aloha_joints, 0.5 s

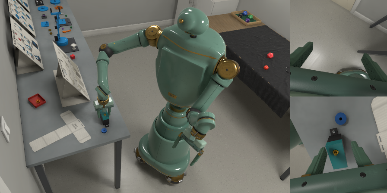R joints 61 50 -78 93 95 -92 11, 460 -290 102, 0 0 -100, 86 -50 0, 55. L joints 34 -11 19 117 65 -159 36, 504 272 263, 46 -12 -88, -25 -97 0, 110. Torso joints 383. Base. Camera 1190 431 1280, -61 -37 -70, -58 81 9
[0.599, -0.195, 0.330, 2.033, 1.126, -2.780, 0.626, 1.00, 1.072, 0.873, -1.366, 1.630, 1.660, -1.606, 0.199, 0.50, 0.383, 0.000, 0.000, 0.000]

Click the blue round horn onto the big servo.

[0.600, -0.195, 0.331, 2.033, 1.126, -2.781, 0.626, 1.00, 1.038, 0.641, -1.366, 1.308, 1.575, -1.518, 0.084, 0.50, 0.383, 0.000, 0.000, -0.001]
